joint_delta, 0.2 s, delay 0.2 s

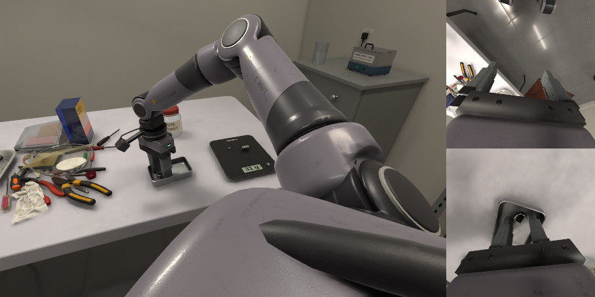R joints -57 134 21 75 -52 58 -77, 490 -457 18, 0 0 -100, 99 -14 0, 36. L joints 111 3 -72 73 -74 113 -103, 403 -6 292, 0 0 -100, 0 100 0, 94. Torso joints 230. Camera 98 -80 434, 37 -75 -55, -89 -45 0

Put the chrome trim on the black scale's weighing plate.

R500500500500500500500464
